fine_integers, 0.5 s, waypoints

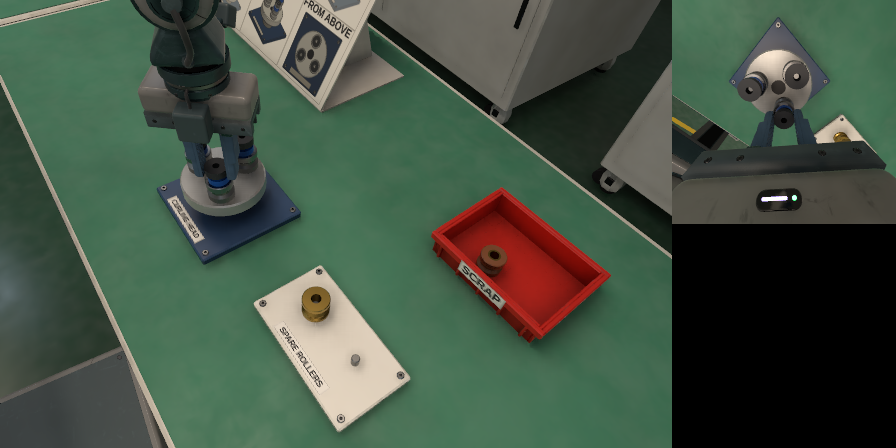R 487 0 113, 0 0 -100, 83 -56 0, 28. Base. Camera 398 -412 528, 33 51 -79, 87 -48 5
48675,8,11293,27705,14777,42,2796,0,0,0

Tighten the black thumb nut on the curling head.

48703,25,11272,31286,2592,27,2265,7,-2,-2
